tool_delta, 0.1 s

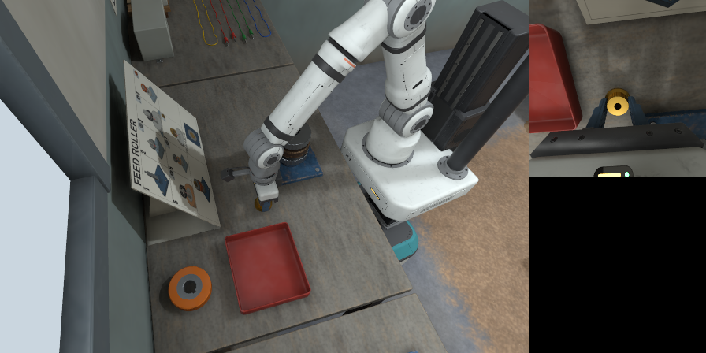R 4 774 455, 0 100 0, -26 0 96, 37. Base. Camera 806, 1 82 57, 100 -1 0

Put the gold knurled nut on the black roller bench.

R499501512500500500491
